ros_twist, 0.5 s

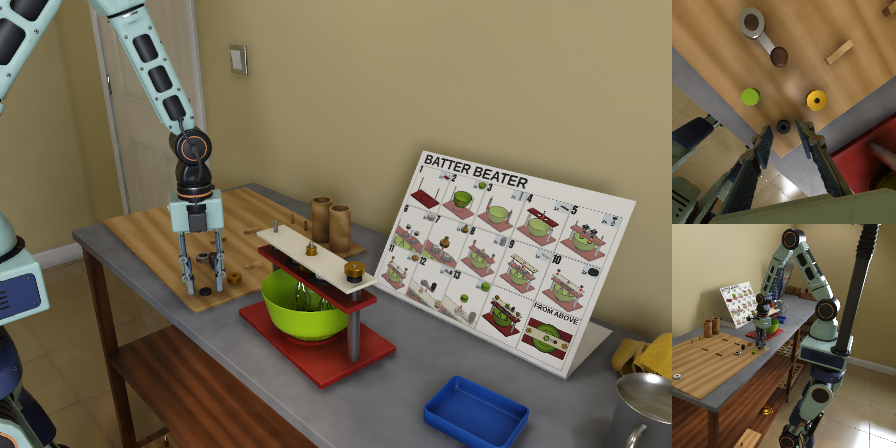R 391 -39 37, 0 0 -100, 87 -49 0, 42. Base. Camera -59 -905 559, 63 67 -39, 73 -68 0

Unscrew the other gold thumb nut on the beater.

twist: {linear: {x: 0.012, y: -0.063, z: 0.201}, angular: {x: 0.00, y: -0.01, z: -0.36}}
gripper: {position: 0.046}
cmd_vel: {linear: {x: 0.000, y: 0.000}, angular: {z: 0.000}}
